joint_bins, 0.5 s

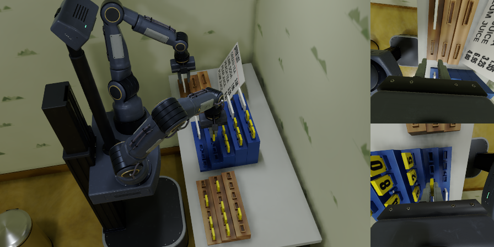R joints -11 35 20 103 -34 59 -40, 424 -56 143, 0 0 -100, -100 0 0, 7. L joints -36 5 -40 120 -20 57 -83, 344 269 183, 0 0 -100, 100 0 0, 28. Torso joints 505. Base. Camera 267 -1039 1370, 3 66 -75, 99 -13 -8

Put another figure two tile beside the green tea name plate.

118 145 124 127 121 117 143 0 128 128 128 128 128 128 128 65 128 128 128 128
